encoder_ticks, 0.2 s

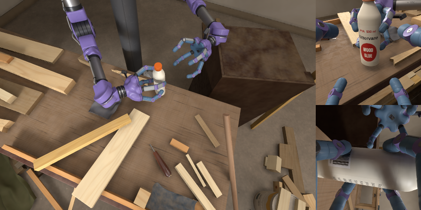R joints 12 1 76 119 -112 -10, 534 -3 868, -4 99 -15, 72 13 69, 84, tips 0 -53 178, 51 -5 177, -5 51 177, -54 4 178. L joints -7 24 98 130 -85 69, 497 149 902, 26 -95 -15, -69 -29 66, 136, tips 0 77 179, 78 0 178, 0 -78 179, -78 0 179. Camera 922 -193 1500, -38 19 -90, 40 92 3
2181,2060,2910,3404,769,1934,84,0,-53,178,51,-5,177,-5,51,177,-54,4,178,1964,2324,3158,3525,1081,2833,136,0,77,179,78,0,178,0,-78,179,-78,0,179

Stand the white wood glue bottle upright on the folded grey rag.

2177,2110,2943,3468,748,1972,69,0,-33,172,27,8,170,6,27,169,-26,-9,168,1964,2324,3158,3524,1082,2832,136,0,77,178,78,0,178,1,-78,179,-79,0,178
